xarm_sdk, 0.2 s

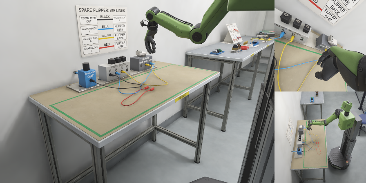R 518 -348 1033, -35 8 -93, 67 -68 -31, 23, tips 15 28 125, 24 66 125, 6 66 125, -10 40 66. Base. Camera 146 821 1245, 35 -86 -37, -93 -38 -1
arm.set_servo_cartesian([518.4, -347.7, 1032.8, -161.6, 10.4, 48.1])
arm.set_gripper_position(207)
arm.move_thumb(15.1, 27.8, 124.6)
arm.move_index(23.7, 66.3, 125.1)
arm.move_middle(6.3, 66.0, 125.2)
arm.move_ring(-9.9, 40.0, 66.1)
base.move(0.0, 0.0, 0.0)

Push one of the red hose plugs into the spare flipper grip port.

arm.set_servo_cartesian([518.1, -329.3, 1023.1, -156.9, 12.1, 61.0])
arm.set_gripper_position(210)
arm.move_thumb(15.0, 27.8, 124.6)
arm.move_index(23.6, 66.1, 125.1)
arm.move_middle(6.3, 65.9, 125.2)
arm.move_ring(-9.9, 40.5, 65.3)
